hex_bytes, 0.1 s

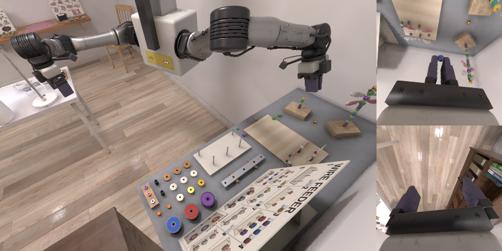R -557 363 601, 0 100 0, 79 0 -61, 94. L 424 415 544, 22 91 -34, 84 0 55, 11. Base. Camera 1450, -7 72 69, 100 10 0

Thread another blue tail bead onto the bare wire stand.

800800800800800800000835907771800800800E8A800800800
